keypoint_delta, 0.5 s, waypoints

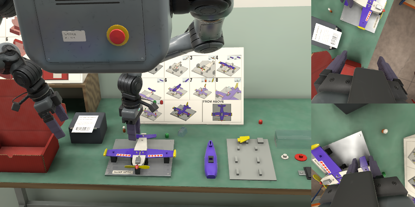R -126 888 1311, -1 100 0, 27 1 96, 36. L -349 755 1181, 34 94 3, 8 0 -100, 94. Base. Camera 1737, -3 50 86, 100 5 0

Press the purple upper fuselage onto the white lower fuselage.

R523464491509499473495501524
